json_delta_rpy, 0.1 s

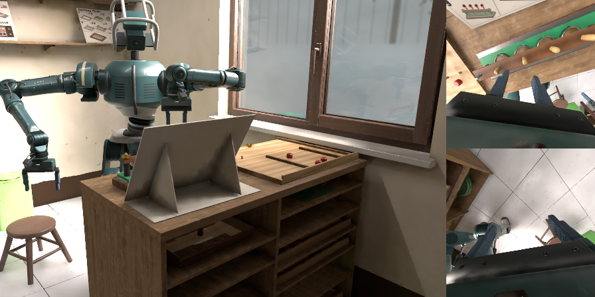R 281 -380 683, 0 0 -100, 0 -100 0, 110. L 450 177 959, 1 0 -100, 2 -100 0, 47. Base. Camera 1866 144 1244, -96 14 -25, 15 99 2

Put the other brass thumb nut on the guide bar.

{"left": {"position": {"x": -14.3, "y": 16.1, "z": -0.3}, "rotation": {"roll": -0.1, "pitch": -0.2, "yaw": 1.2}, "grip": 0.42}}
